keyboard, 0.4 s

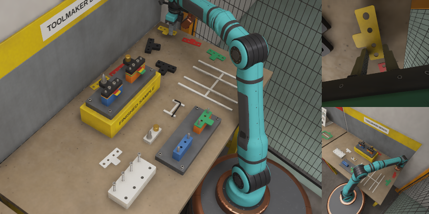R 142 1253 1607, 0 100 -1, 44 1 90, 31. Camera 1292, 5 76 65, 100 -7 0

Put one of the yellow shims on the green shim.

> d13 r39 s10 x10
